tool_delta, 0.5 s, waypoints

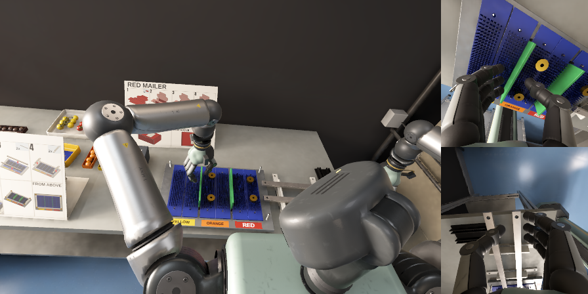R 675 710 569, -1 100 -3, 2 -3 -100, 31, tips 0 -25 145, 23 24 147, 0 23 147, -23 24 147. L -1 716 610, 0 100 -1, 93 0 37, 36, tips 0 28 145, 23 -27 147, 0 -26 147, -23 -26 147. Base. Camera 806, 7 68 73, 99 -11 0

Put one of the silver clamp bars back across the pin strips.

R492508506500500501499t500500500i500500500m500500500r500500500 L435603500502500441491t500493499i500505499m500505498r500505499 B500500500
